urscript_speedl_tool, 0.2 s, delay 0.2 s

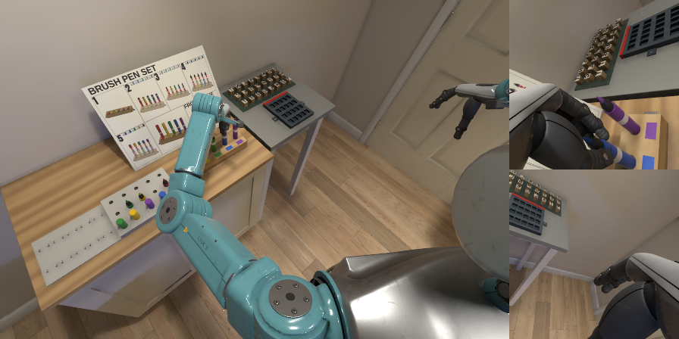R 557 440 492, 0 100 0, -10 0 99, 96, tips 15 -12 123, 21 106 124, 4 106 125. L -71 624 593, 1 100 3, -8 3 -100, 10, tips 16 -34 124, 24 -58 126, 6 -60 125. Base. Camera 742, 5 82 56, 100 -6 0

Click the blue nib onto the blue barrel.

speedl(in_tool([0.000, 0.000, 0.000, 0.00, 0.00, 0.00]), a=5) # right
rq_move(0) # right
set_thumb([0.000, 0.000, 0.000]) # right
set_index([0.000, 0.000, 0.000]) # right
set_middle([0.000, 0.000, 0.000]) # right
speedl(in_tool([0.003, -0.002, -0.001, 0.00, 0.00, 0.00]), a=5) # left
rq_move(255) # left
set_thumb([-0.001, -0.020, -0.008]) # left
set_index([-0.001, 0.009, -0.003]) # left
set_middle([0.000, 0.000, 0.000]) # left
set_base([0.000, 0.000, 0.00])
